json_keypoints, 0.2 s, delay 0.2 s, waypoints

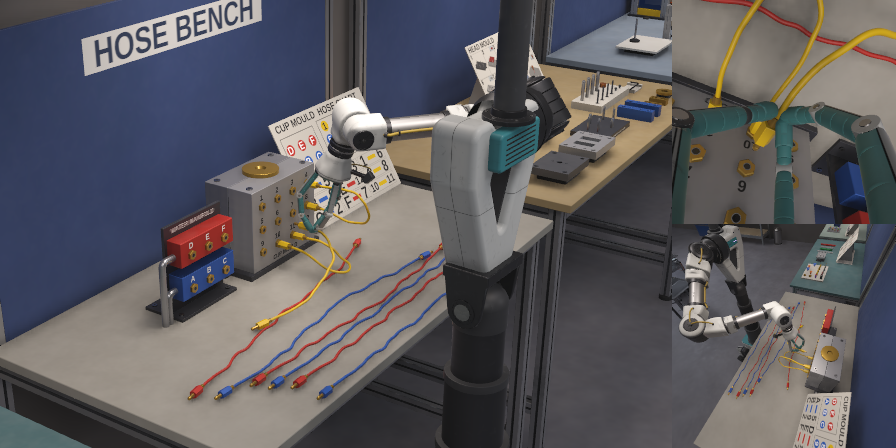R 597 -274 125, 30 11 -95, 0 99 12, 0, tips 0 -12 198, 1 2 199, -5 3 196. Base. Camera -831 1565 1159, 54 -74 -40, -80 -60 0
{"arm": {"points": [561.1, -287.6, 239.1, 596.8, -284.0, 124.2, 596.8, -263.8, 126.6], "thumb": [0.0, -12.4, 198.4], "index": [1.2, 1.5, 198.8], "middle": [-4.6, 2.7, 196.1]}, "base": [0.0, 0.0, 0.000]}

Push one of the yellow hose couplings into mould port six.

{"arm": {"points": [571.8, -288.8, 237.0, 608.4, -307.7, 119.3, 605.6, -240.2, 127.2], "thumb": [0.0, 18.3, 184.6], "index": [-36.3, -20.6, 174.1], "middle": [27.1, -16.0, 177.5]}, "base": [0.1, 0.6, 0.000]}
